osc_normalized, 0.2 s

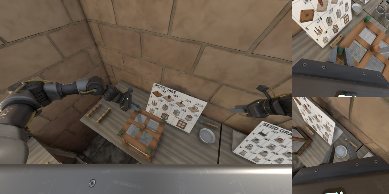R 408 -498 361, 45 21 -87, 42 -91 0, 38. L 474 57 270, 1 -68 -73, -100 -1 0, 21. Base. Head 0 52. Camera 125 0 829, 62 0 -79, 0 -100 0

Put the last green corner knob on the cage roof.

[0.000, 0.000, 0.000, 0.000, 0.000, 0.000, 0.32, 0.002, -0.001, -0.027, 0.000, 0.000, 0.000, 0.84, 0.000, 0.000, 0.000, 0.000, 0.000]
